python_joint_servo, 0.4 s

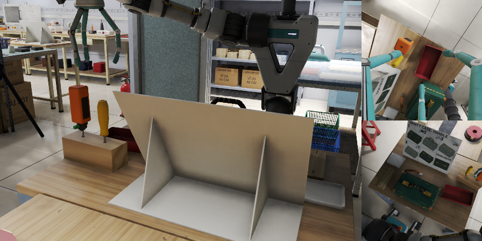R joints 126 55 -103 60 -81 108 5, 613 -442 1071, 0 0 -100, -100 0 0, 110, tips 0 -61 200, 53 31 200, -54 31 200. Torso joints 255. Camera 1371 243 1222, -84 -43 -32, -46 89 1
arm.servo_j([2.202, 0.959, -1.801, 1.051, -1.415, 1.878, 0.085])
arm.gripper.move(0.110)
arm.move_thumb(0.000, -0.061, 0.200)
arm.move_index(0.053, 0.031, 0.200)
arm.move_middle(-0.054, 0.031, 0.200)
torso.move(0.255)

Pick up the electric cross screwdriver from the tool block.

arm.servo_j([2.143, 0.861, -1.802, 0.880, -1.423, 1.839, 0.008])
arm.gripper.move(0.087)
arm.move_thumb(0.000, -0.053, 0.200)
arm.move_index(0.045, 0.026, 0.200)
arm.move_middle(-0.045, 0.026, 0.200)
